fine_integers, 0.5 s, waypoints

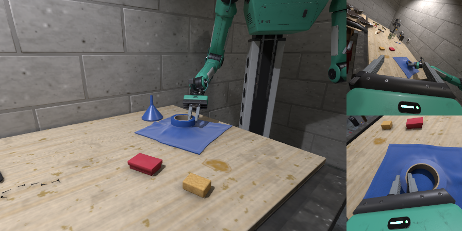R 361 -399 49, 78 -7 -63, -10 -99 -1, 20. L 473 116 307, 23 -97 -7, -88 -24 40, 110. Camera 1143 -364 323, -94 -15 -31, -15 99 -1
36066,-39938,4920,27981,-1510,13405,2039,47317,11645,30716,15710,-7752,10442,11000

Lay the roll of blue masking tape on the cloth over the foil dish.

35668,-39895,7381,27954,-1632,13364,4639,47328,11627,30718,15709,-7751,10442,11000
